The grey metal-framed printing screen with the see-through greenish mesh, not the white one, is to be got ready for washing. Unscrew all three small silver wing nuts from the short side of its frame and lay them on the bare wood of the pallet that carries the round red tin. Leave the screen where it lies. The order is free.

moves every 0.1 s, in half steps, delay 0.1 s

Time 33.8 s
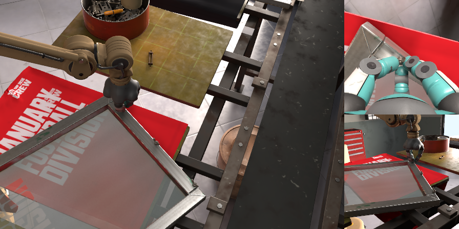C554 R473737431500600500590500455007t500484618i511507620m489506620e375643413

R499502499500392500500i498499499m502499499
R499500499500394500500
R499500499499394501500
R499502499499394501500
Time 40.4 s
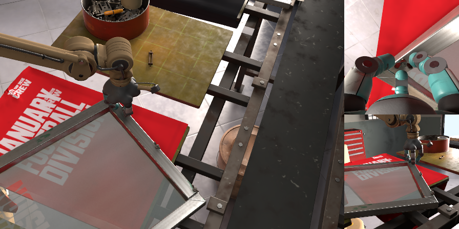C554 R474737430500600500442500418023t500479620i520511624m481511624e375643413

R500498500500510500500t500501499i494497497m505497497
R499498499500510500500t500504497i492495495m507496495
R499496499i493496495
R497496503500490500500
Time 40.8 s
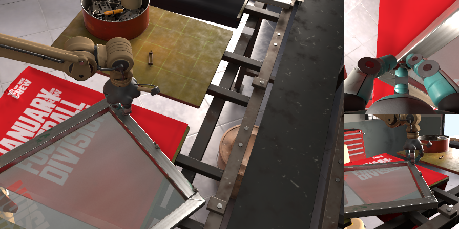C554 R474737429500600500438500422013t500481618i515509621m487508620e375643412

R494498506500468500500t500503499m504497497
R494498506500434500500i496498497m506496496
R497498503500406500500t500503499
R499498501500392500500t500503498i496497497m508495495
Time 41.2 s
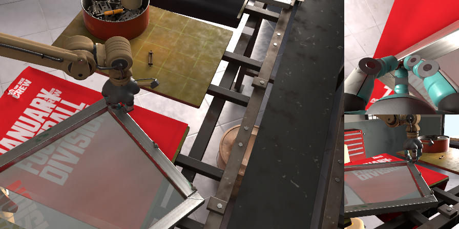C554 R473737430500600500476500403011t500483618i513507619m487508620e375643413

R499498501500388500500t500504497i495497497m509494494
R500498500500390500500m509494493
R500498500500390500500m509494492
R500500500500390500500m509493492
